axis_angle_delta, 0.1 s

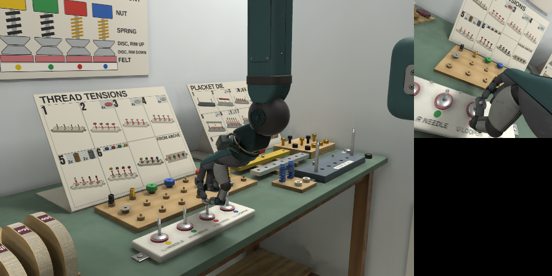R 527 72 48, 5 22 -97, 98 -19 0, 10, tips 18 29 107, 18 63 109, 7 43 68. Camera -17 574 341, 72 -66 -20, -68 -74 0

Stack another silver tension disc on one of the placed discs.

position: 0.0 0.0 -0.5; rotation: 0.78 -0.15 0.60 0.1; gripper: 0.6; thumb: -0.1 0.1 -0.1; index: 0.0 -0.3 -0.2; middle: 0.0 0.0 0.0
